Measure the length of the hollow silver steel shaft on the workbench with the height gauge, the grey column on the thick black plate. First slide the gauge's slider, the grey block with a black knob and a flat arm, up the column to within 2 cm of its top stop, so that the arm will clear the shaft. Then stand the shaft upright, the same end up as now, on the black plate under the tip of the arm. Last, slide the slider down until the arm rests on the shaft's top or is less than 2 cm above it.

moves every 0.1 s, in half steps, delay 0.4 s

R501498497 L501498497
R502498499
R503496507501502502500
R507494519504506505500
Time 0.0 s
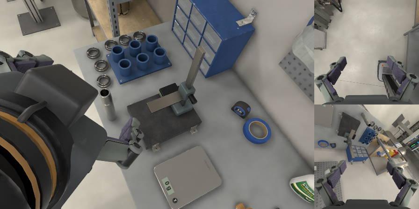C562 R481556279505573568418464545106e539543194 L311594228469590530586513550106e324541130

R511492539506512508500
R514492560508516512500
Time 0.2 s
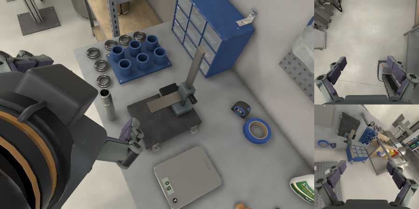C562 R481556279505573568418464545106e539543194 L311594228469590530586513550106e324541130

R519494579509522516500
R523500597510528522500
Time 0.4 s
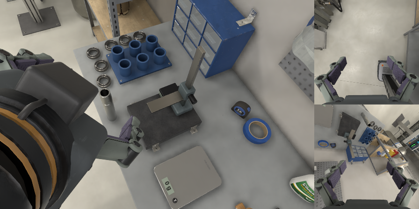C562 R481555279505573568419463545106e539543194 L311594228469590530586513550106e324541130

R526508615512536527500
R532522628515544533500
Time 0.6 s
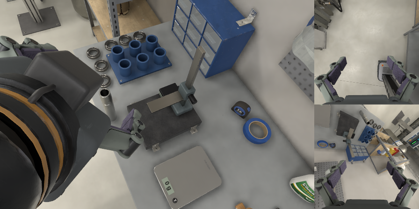C562 R482555283506572569421460548106e540543198 L311594228469590530586513550106e324541130

R539540638514552535500
R546564644514560540500
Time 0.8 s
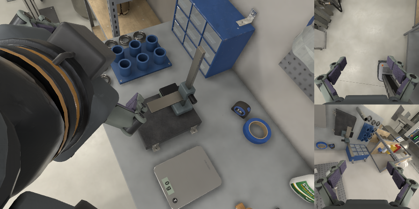C562 R483554290506571570427456551106e541544205 L311594228469590530586513550106e324541130

R555592644513568543500
R562622636513574543500
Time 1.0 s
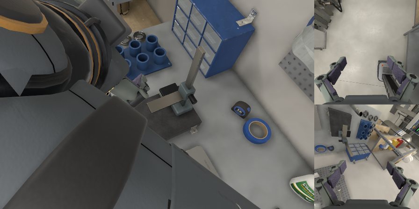C562 R486555300508569572436448557106e543547214 L311594228469590530586513550106e324541130

R571652621512580541500e479642602
R576678599510584535500e473648576
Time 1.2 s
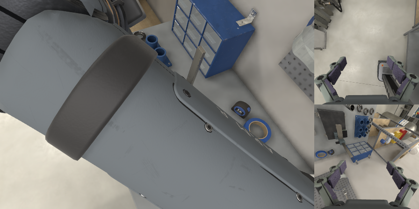C562 R489559312511568573452440564106e543552225 L311594228469590530586513550106e324541130

R581700571508586532500e466648555
R581712542507586525500e462650533
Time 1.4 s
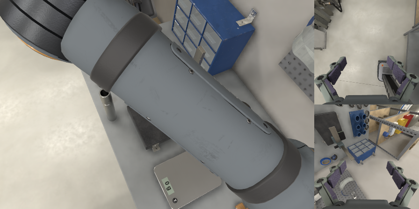C562 R493567325517567572473433569106e543559236 L311594228469590530586513550106e324541130

R579714510507584516500
R576708483506580508500
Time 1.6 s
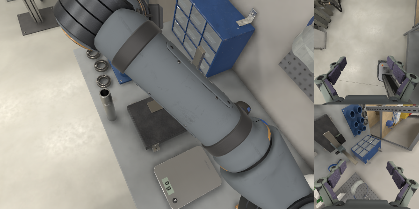C562 R499580336525568569498429571106e541571245 L311594228469590530586513550106e324542130

R568694460506574504500
R557674447504564500500
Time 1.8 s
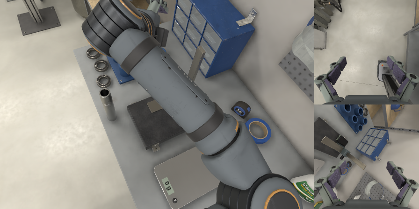C562 R506597343535570563522429567106e539583250 L311594229469590530586513550106e324542130

R548648441503554497500
R538618443502544495500
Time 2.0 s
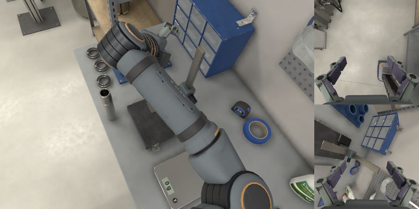C562 R513615344545571554541430558106e536595252 L311594228469590530586513550106e324542130

R528588450501532493500
R519554465502520495500
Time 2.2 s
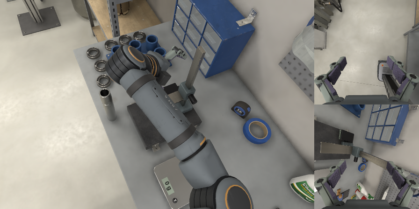C562 R518632341555571544553429547106e533606251 L311594228469590530586513550106e324542130

R510526478501510497500
R504508489
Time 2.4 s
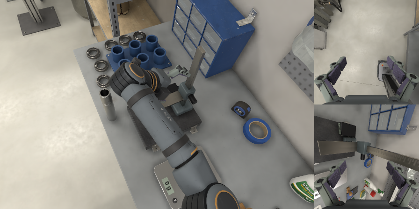C562 R522645336562570536559429537106e531614248 L311594228469590530586513550106e324541130

hold
hold
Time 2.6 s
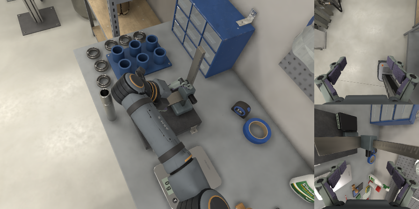C562 R524652332566569530561427531106e529620246 L311594228469590530586513550106e324541130

hold
hold
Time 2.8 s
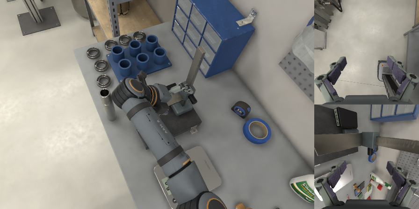C562 R525654331567568529561427529106e528622245 L311594228469590530586513550106e324541130

hold
R502496495
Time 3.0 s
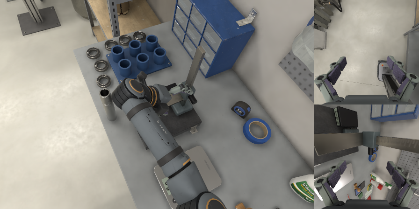C562 R525654331567568529561427529106e528622244 L311594228469590530586513550106e324541130

hold
hold
R501496497
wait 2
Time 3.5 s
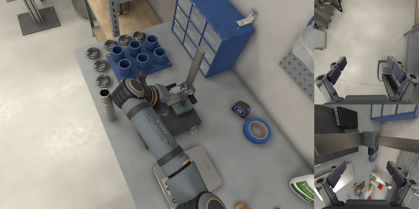C562 R525654331567568529562427529106e528622244 L311594228469590530586513550106e324541130

R513506505500502500460
R529516511499502498460
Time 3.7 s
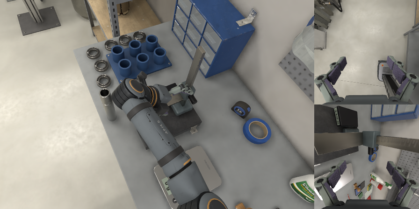C562 R525654331567568529562427529106e528621244 L311594228469590530586513550106e324541130

R550530523497502499460
R562538531497502499500
R563540533498502501460
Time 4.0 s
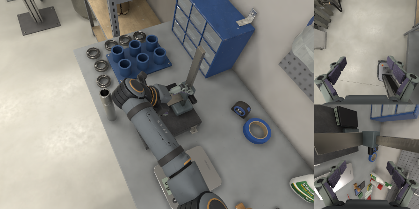C562 R525654331567568529562427529106e528621244 L311594228469590530586513550106e324541130

R555536530500500500460
R540528521
